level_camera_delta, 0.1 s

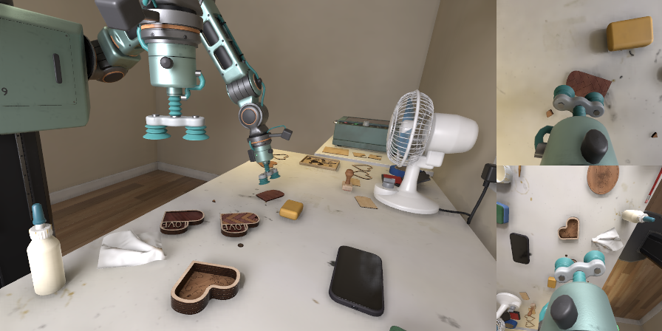R -85 64 320, 3 100 4, -100 4 -6, 40. L 81 247 706, 32 94 -9, -70 17 -70, 40. Camera 288, 2 28 96, 100 -7 0

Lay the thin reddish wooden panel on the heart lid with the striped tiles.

R500500500 L501504496502500505500
